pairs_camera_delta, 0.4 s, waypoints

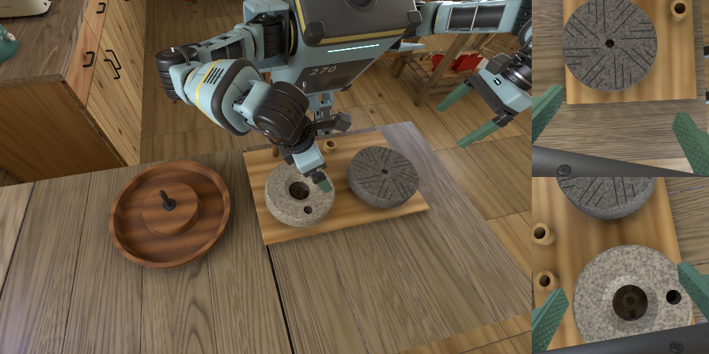R 115 -26 574, 43 37 82, 27 82 -51, 110. L 430 -124 581, -41 53 74, 2 -81 59, 110. Base. Camera 634, 3 -54 -84

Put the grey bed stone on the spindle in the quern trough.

R: position x=+107 y=+12 z=+63 rotation rx=+1.3 ry=+5.0 rz=-3.3 | L: position x=-11 y=+64 z=+86 rotation rx=+2.6 ry=-18.8 rz=-7.4
